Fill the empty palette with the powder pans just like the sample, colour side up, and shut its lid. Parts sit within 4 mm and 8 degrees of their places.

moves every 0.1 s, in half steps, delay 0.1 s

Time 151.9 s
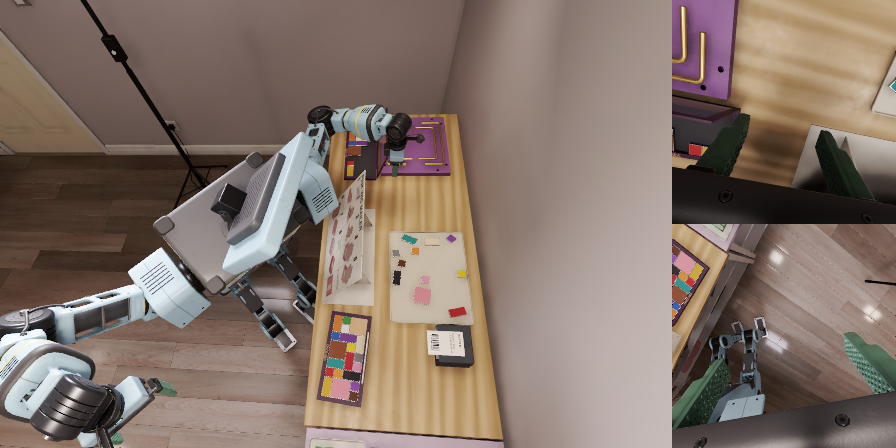C559 R391697261500600500427500431110e331675295 L541782472500600500492500400065e478746507

L554534408
L552538409500502498500
L550538409
L548538410
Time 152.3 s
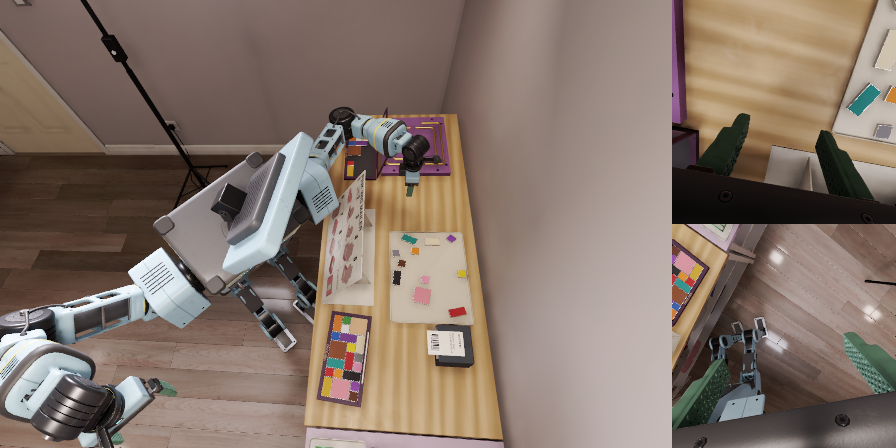C559 R391697261500600500427500431110e331675295 L553789452500600500491500400065e497744500

L548538410
L550538409498502498500
L552536409
L554534408500502500500
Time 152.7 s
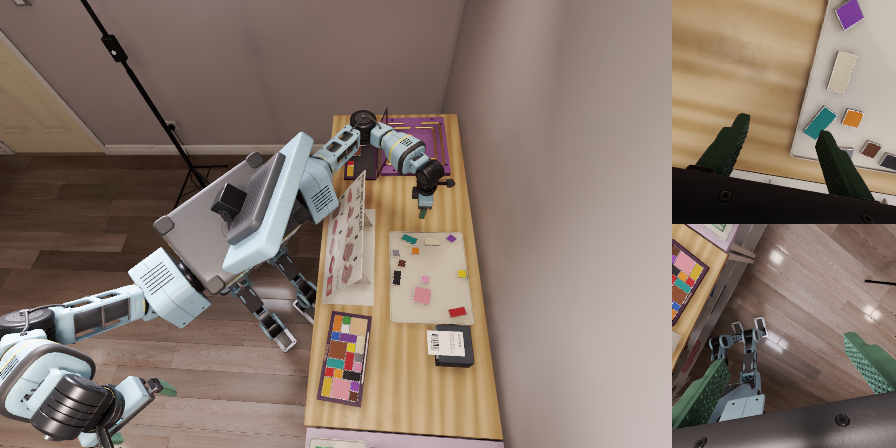C559 R391697261500600500427500431110e331675295 L563798433500600500490500401065e514740489

L556534408
L556534408
L556532408
L556532408498502498500e562470398
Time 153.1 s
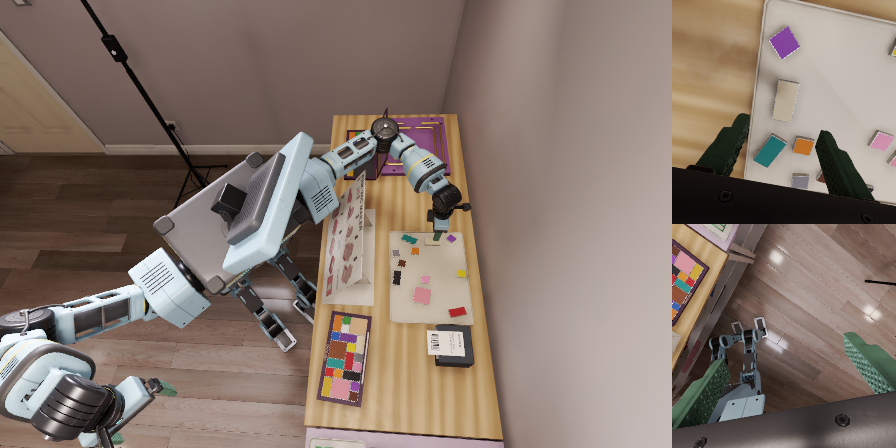C559 R391697261500600500427500431110e331675295 L575805413499600501489500401065e531735469

L556534412e552476392
L561536413e545486386
L556540420e534496386
L552536429e525502390
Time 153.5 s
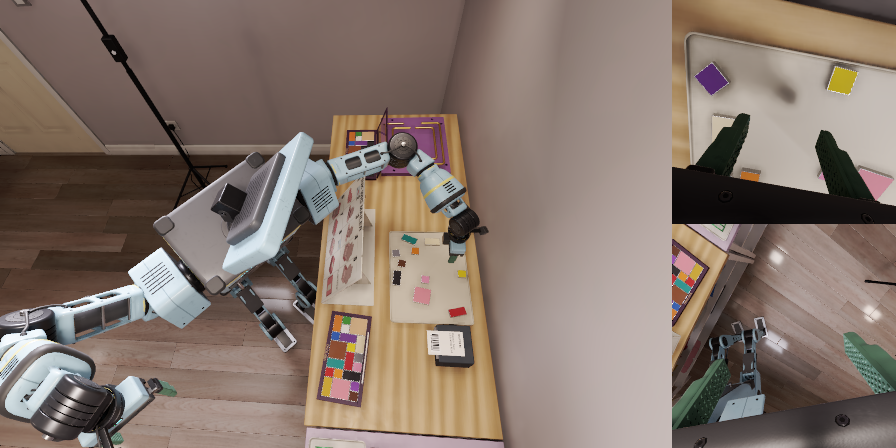C559 R391697261500600500427500431110e331675295 L587813393500600500489500401065e540731445

L541530444e515506409
L527526463
L514520481
hold
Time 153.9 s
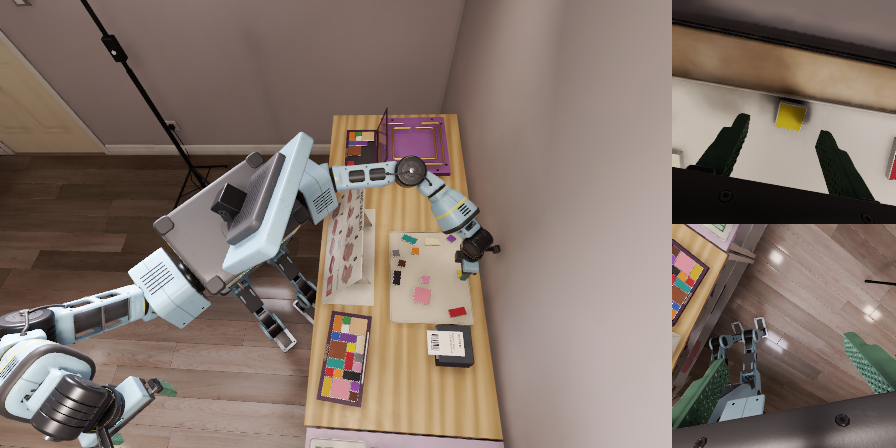C559 R391697261500600500427500431110e331675295 L595819383500600500489500401065e543733430

hold
hold
hold
L500510500500500500473
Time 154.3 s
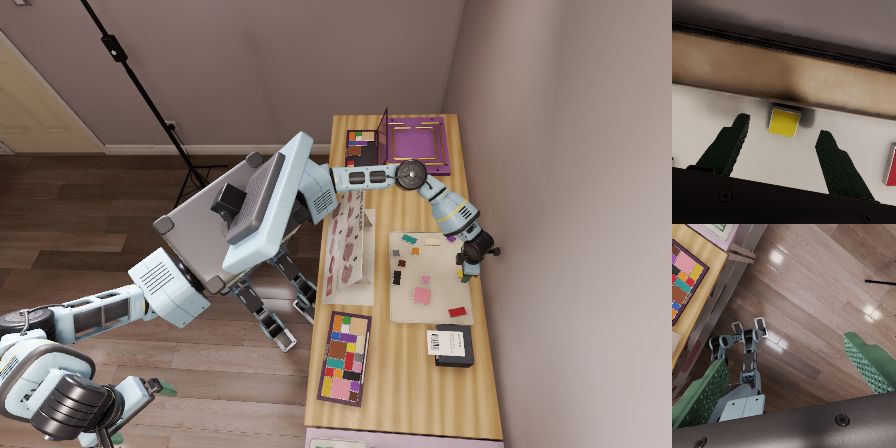C559 R391697261500600500427500431110e331675295 L595820382500600500488500401065e543733430

L500520500
L500522500500502500500e499500488
L500516500
L500508500
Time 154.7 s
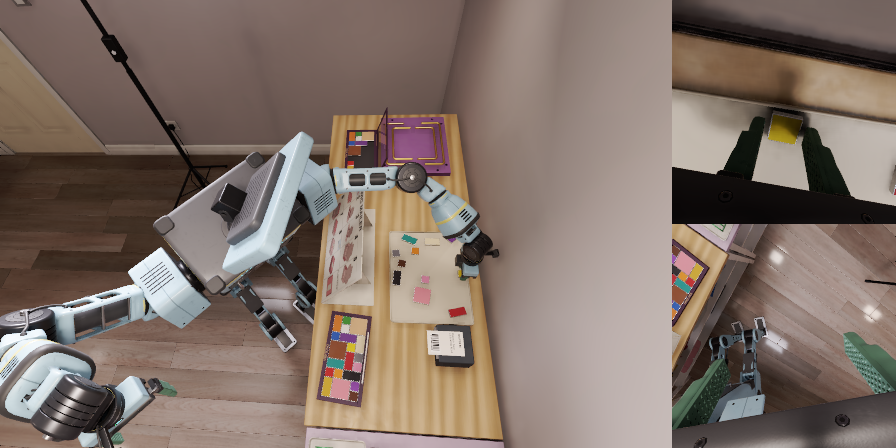C559 R391697261500600500427500431110e331675295 L595824382500600499488499401038e543734428

L498506502
L500504500
L500502500
hold
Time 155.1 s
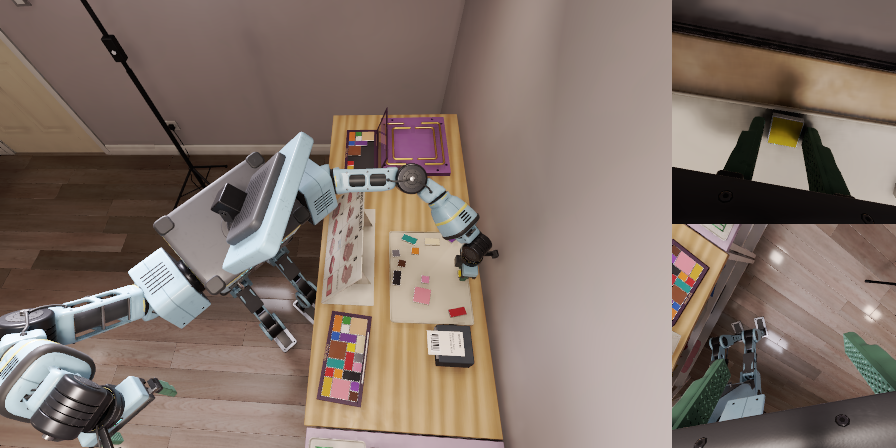C559 R391697261500600500427500431110e331675295 L595825382500600500488500401038e543735428

hold
L500500500500500500487
hold
L500500500
hold
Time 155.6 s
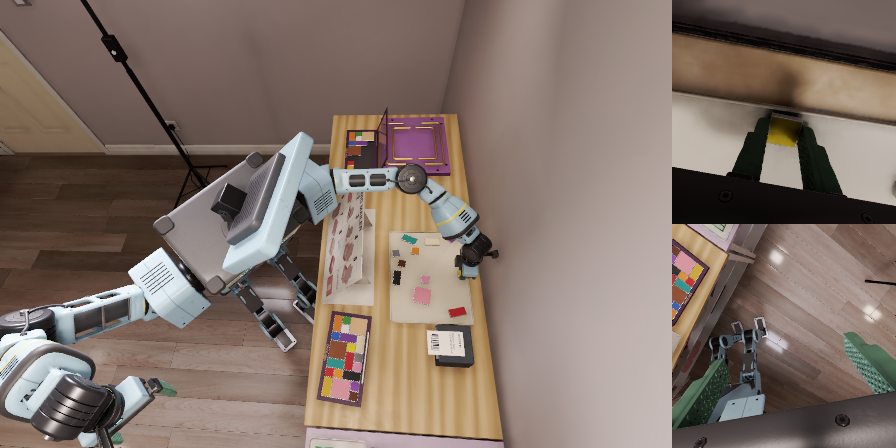C559 R391697261500600500427500431110e331675295 L595824382500600500488500401029e543735428

L500496502
L499482506500500500495
L495466515
L488456539
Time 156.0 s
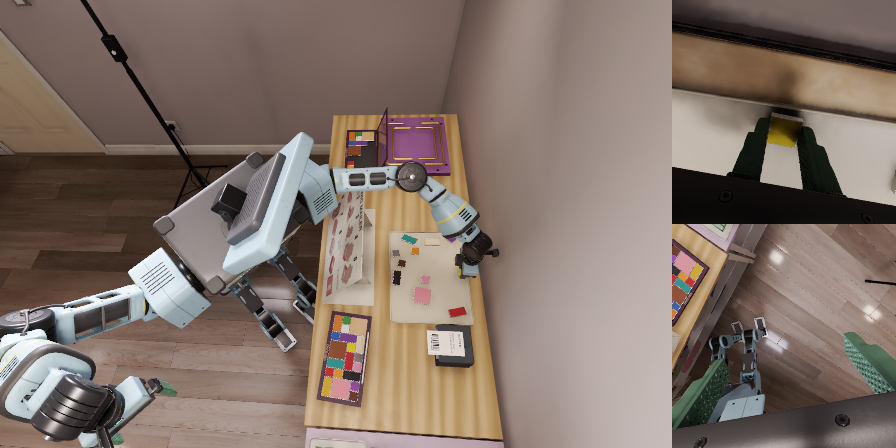C559 R391697261500600500427500431110e331675295 L594821384500600500488500401029e542732431

L478456566
L469464591
L463476602500498500500
L460486605
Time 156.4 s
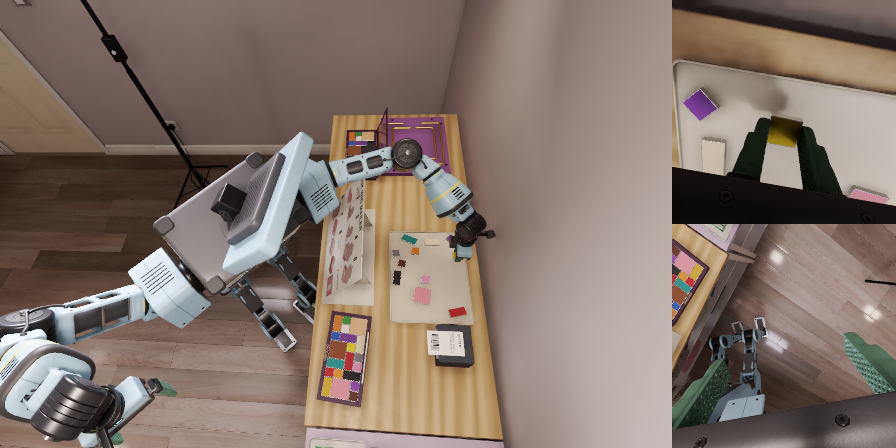C559 R391697261500600500427500431110e331675295 L588813402501600499488499401029e538727453

L455492604
L453494602
L450494601502498502500
L448488599
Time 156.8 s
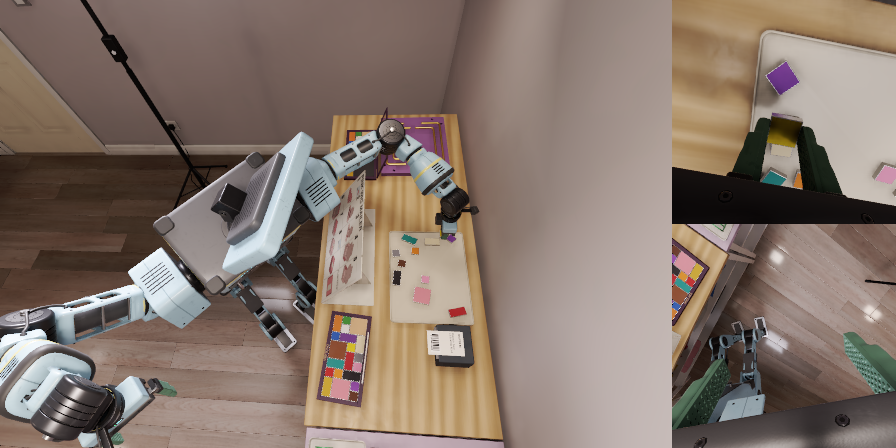C559 R391697261500600500427500431110e331675295 L578811424501600499489499401029e525737477

L448478597e412582585
L445472596e413570568
L443466596502498502500e414556556
L443460592
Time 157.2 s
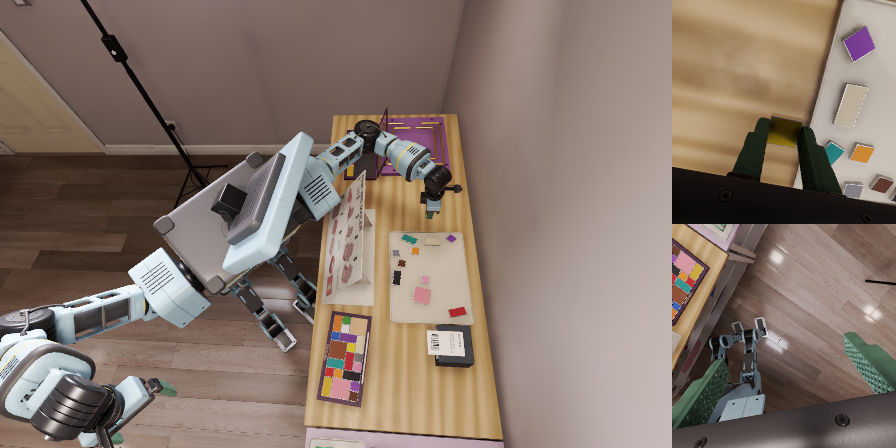C559 R391697261500600500427500431110e331675295 L566805444501600499490499401029e506753493

L444456590
L442452589500498502500e421504540
L437448587e420468544
L435448584e421456540
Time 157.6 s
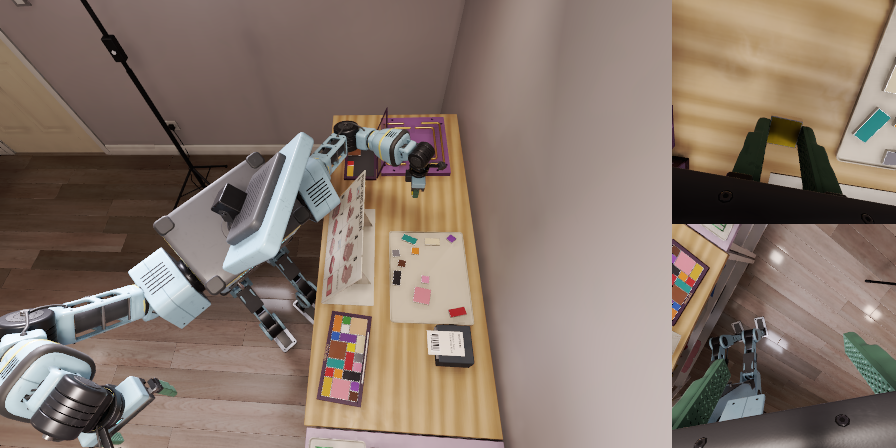C559 R391697261500600500427500431110e331675295 L553795463501600499491499400029e488756502

L436450582502500502500e417470533
L438452583
L441454587500498502500e420480520
L442460589e421466515
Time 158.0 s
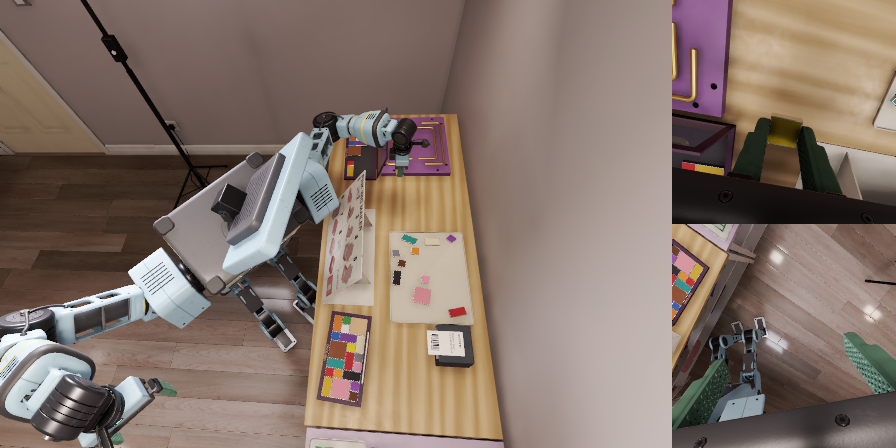C559 R391697261500600500427500431110e331676295 L540785481500600500492500400029e470751508

L440466591e420478509
L441478593e423492503
Re500498500 L443492594500498500500e430498499
L445502596
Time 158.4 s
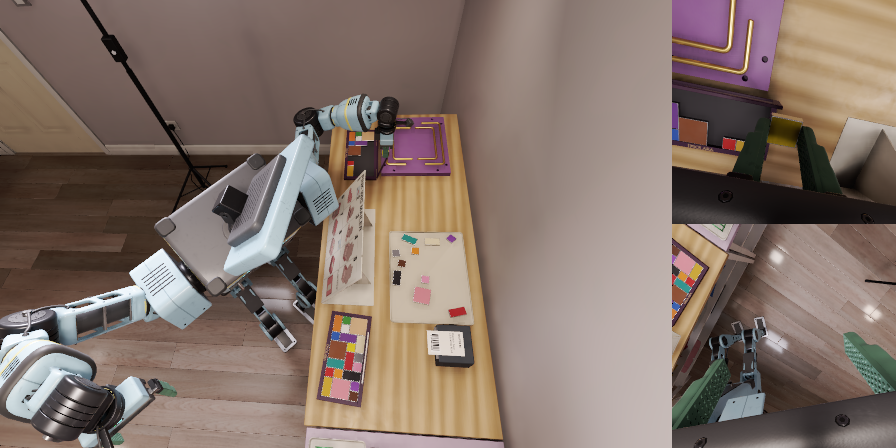C559 R391697261500600500427500431110e331676295 L527780501500600499493499400029e454748509

L450516597
L456536596502498502500
L463550592
L470566588
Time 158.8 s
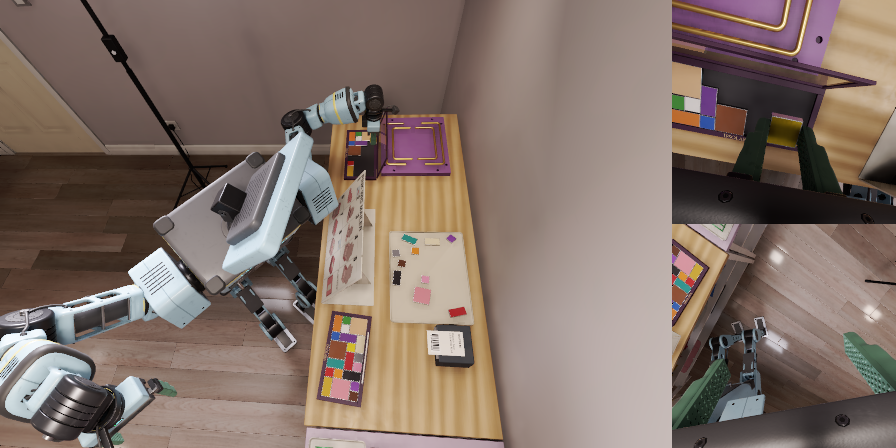C559 R391697261500600500427500431110e331675295 L517787522500600499494499400029e444750507

L475580581
L480588568
L484592557e504548489
L489590545
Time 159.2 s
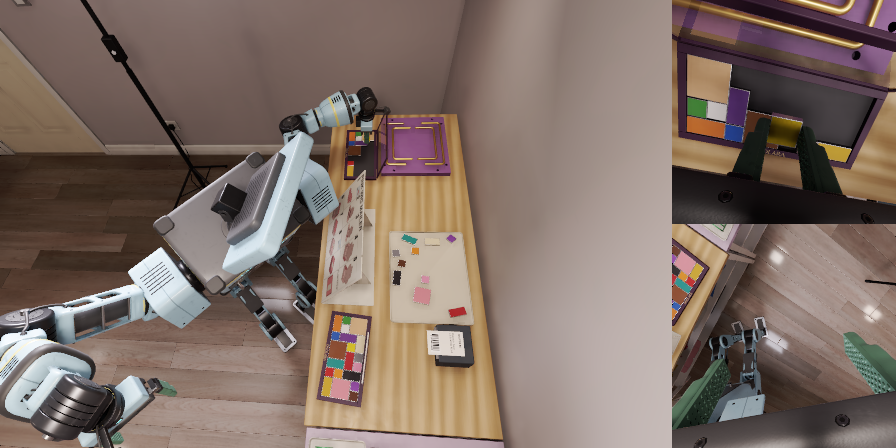C559 R391697261500600500427500431110e331675295 L512805537500600499494499400029e442757505

L496584536
L499566523
L500546510
L501522504
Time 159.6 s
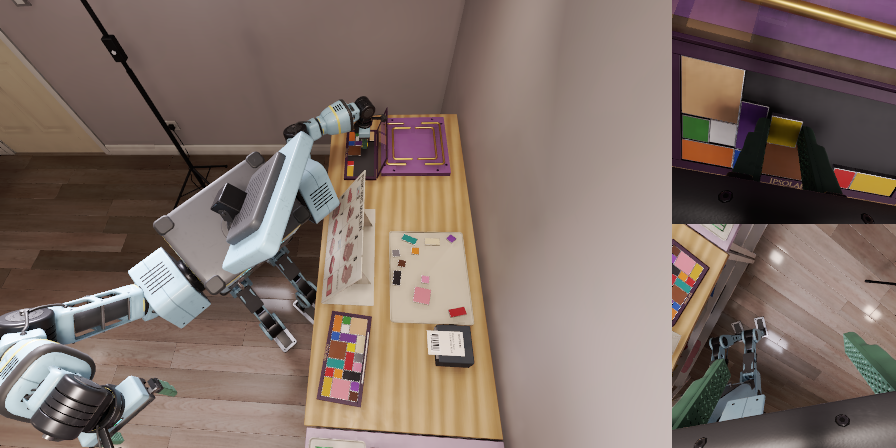C559 R391697261500600500427500431110e331675295 L511820543500600500494500400029e445763504

L502508500
hold
hold
L500502500
L500504498
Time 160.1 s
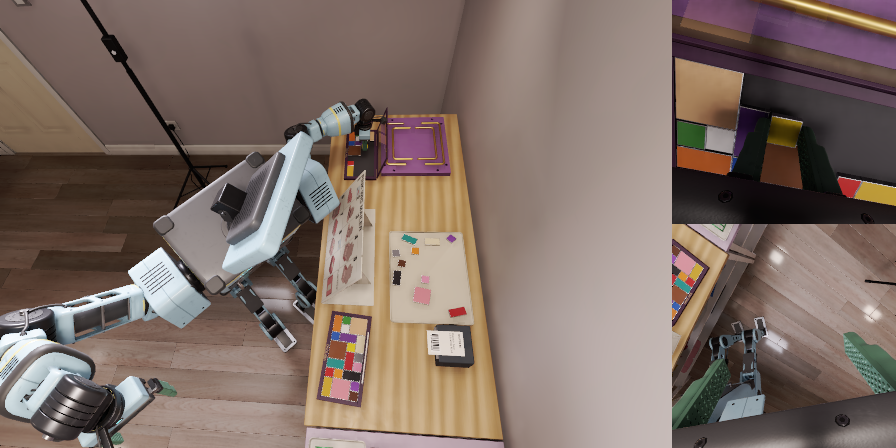C559 R391697261500600500427500431110e331675295 L511821543500600500494500400029e445763504

L500508498
L500510500
L500508500
L500504500
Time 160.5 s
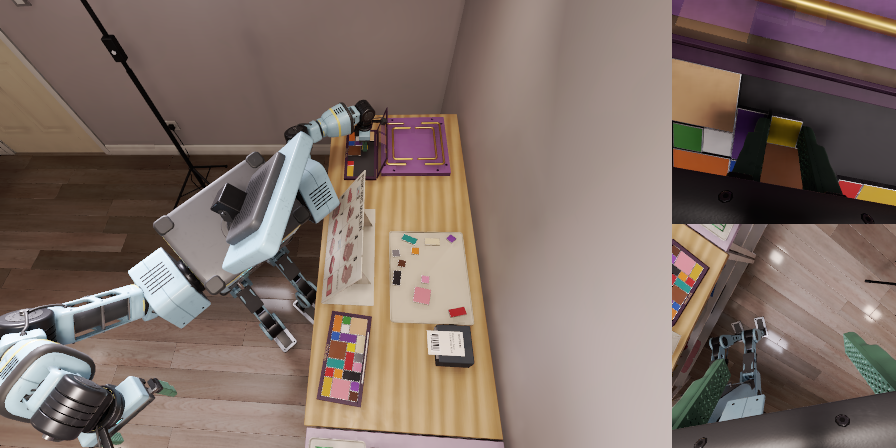C559 R391697261500600500427500431110e331675295 L511823542500600500494500400029e445764503

L497502503
L495500505
hold
hold
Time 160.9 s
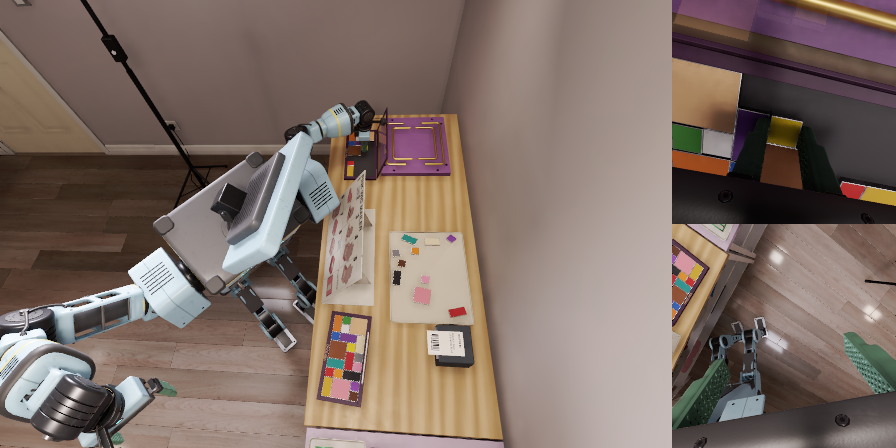C559 R391697261500600500427500431110e331675295 L511823543500600500494500400029e445764503

hold
hold
L498500498
hold
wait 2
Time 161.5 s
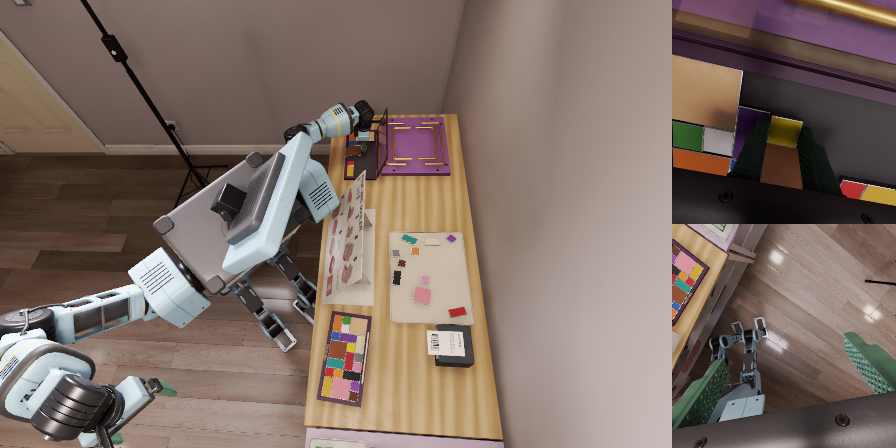C559 R391697261500600500427500431110e331675295 L510823543500600500494500400029e444764503

L500500500500500500540
hold
hold
hold
hold
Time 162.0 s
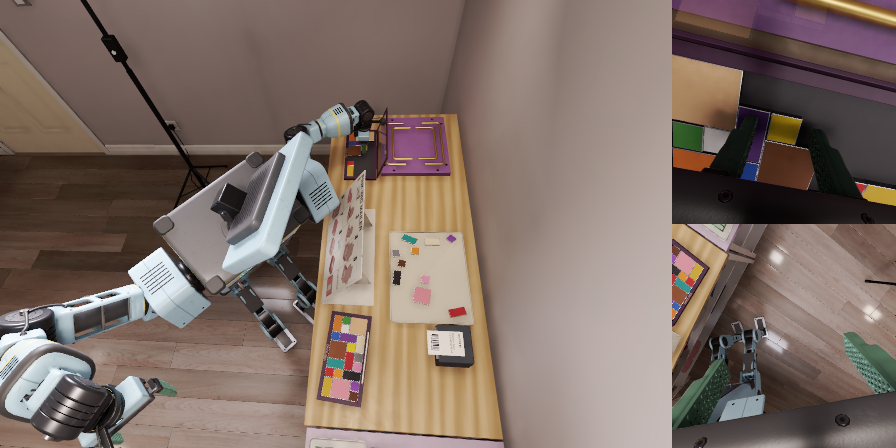C559 R391697261500600500427500431110e331675295 L510823543500600500494500400065e444764503

hold
L500498500
L501484496
L502464489
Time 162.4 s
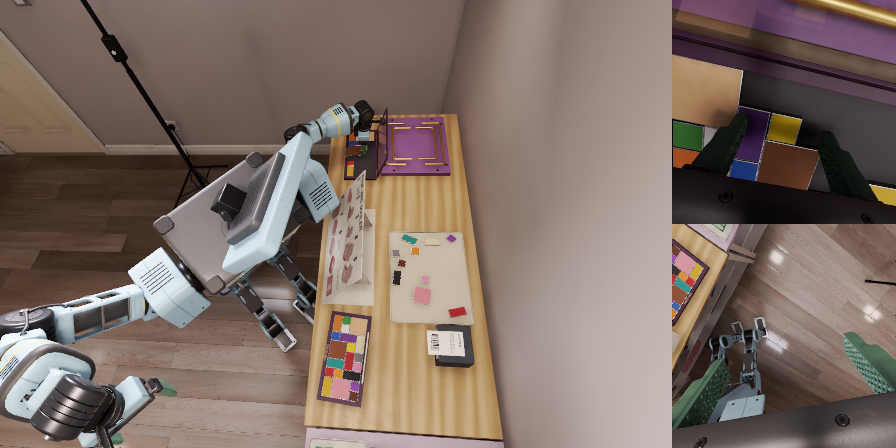C559 R391697261500600500427500431110e331675295 L511822543500600500494500400069e444764503

L504444472
L505430456
L509424441500506500500
L511422430500514500500
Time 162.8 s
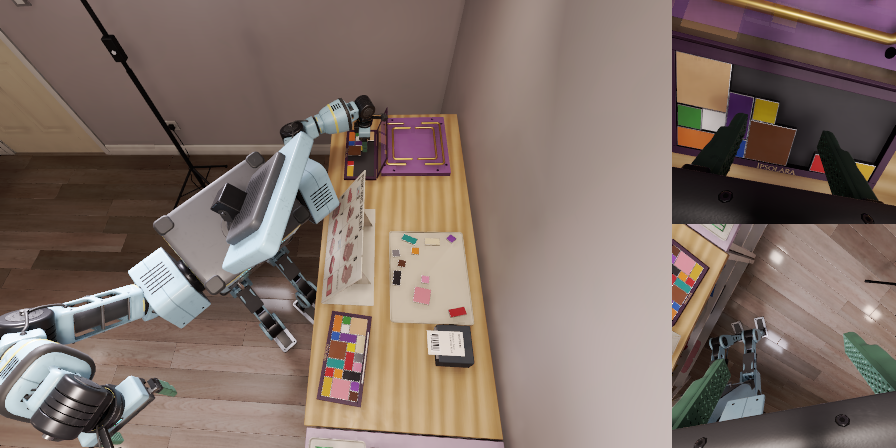C559 R391697261500600500427500431110e331675295 L512808534500600501492501400069e441759504

L516422423498522500500
L519426420498526500500
L526434414498532500500
L529442410498534500500
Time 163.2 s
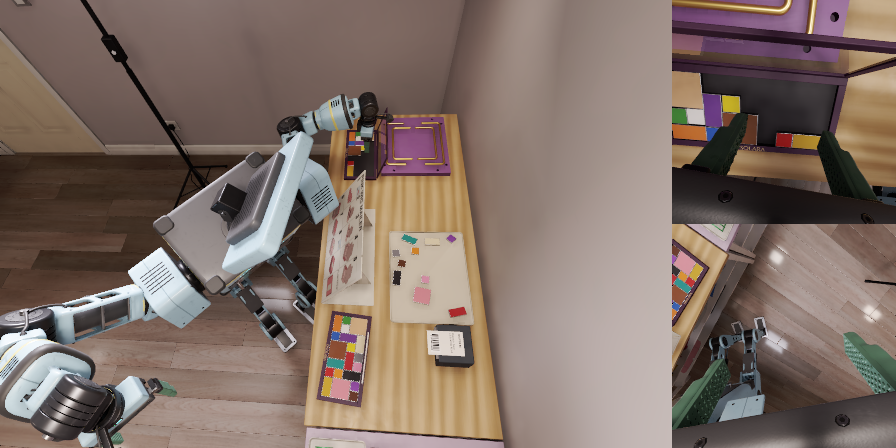C559 R391697261500600500427500431110e331675295 L516792517500600501474501404069e441753506

L532450405498536500500
L536458404498538500500
L541474405498540500500
L545490406500538500500
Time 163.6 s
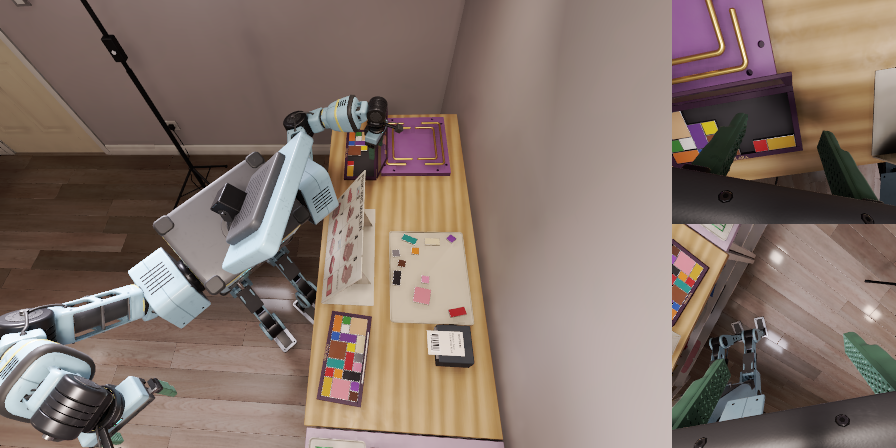C559 R391697261500600500427500431110e331675295 L523783496500600500448500415069e450750508

L548506410500538500500
L548518412498538500500
L547524414498538500500
L547526418500538500500
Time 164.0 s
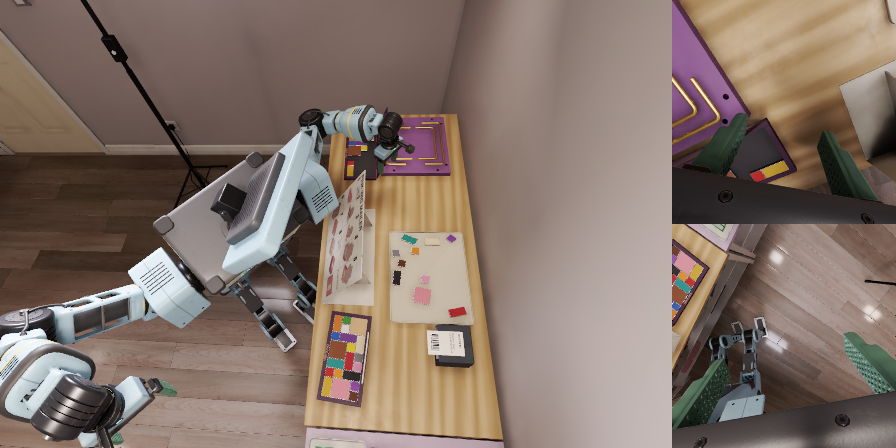C559 R391697261500600500427500431110e331675295 L533786477500600500426500433069e466750508

L548528420500538498500
L548532420498538498500
L547536418498538500500
L549540417500536500500
